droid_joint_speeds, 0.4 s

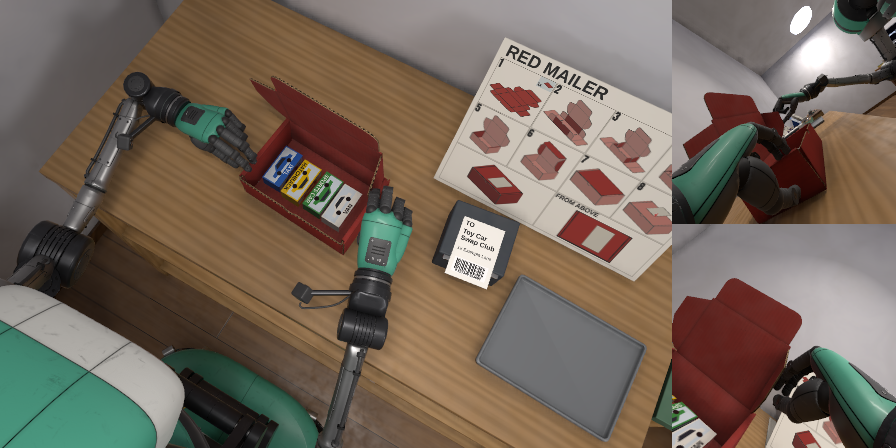R joints 8 9 -8 126 17 -28 -6, 573 -123 143, 80 24 -56, 53 16 83, 3, tips 15 38 124, 23 56 125, 6 56 125, -10 40 66, -22 39 60. L joints 42 19 0 69 102 -98 -81, 543 150 64, 1 -73 -68, 0 68 -73, 44, tips 15 -18 124, 24 -76 125, 6 -76 125, -10 -40 66, -22 -39 59. Torso joints 181. Base. Camera 234 -216 960, 30 16 -94, 49 -87 2

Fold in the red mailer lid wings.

[0.06, 0.00, -0.12, -0.03, -0.25, -0.01, 0.22, 0.97, 0.000, 0.000, 0.000, 0.000, 0.000, 0.000, 0.000, 0.000, 0.000, 0.000, 0.000, 0.000, 0.000, 0.000, 0.000, 0.00, 0.00, 0.00, 0.00, 0.00, 0.00, 0.00, 0.70, 0.000, 0.000, 0.000, -0.002, 0.001, 0.002, 0.000, 0.000, 0.000, 0.000, 0.000, 0.000, 0.000, 0.000, 0.000, 0.000, 0.000, 0.000, 0.000]
